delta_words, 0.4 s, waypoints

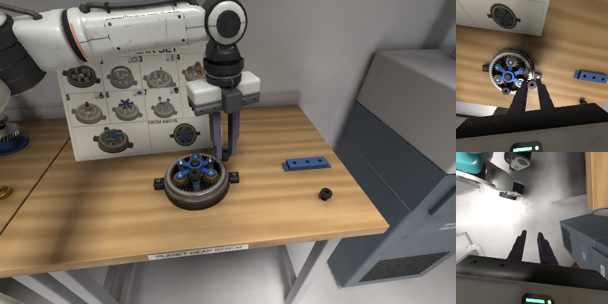R 376 305 12, 0 100 0, 28 0 96, 30. L -7 320 383, 0 100 1, 91 -1 41, 24. Base. Head 22 40. Camera 1273, 0 65 76, 100 0 0

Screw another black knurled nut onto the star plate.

R right 0 L left 37 down 3 away 16 ccw 23 close 24 B500500500 E500500
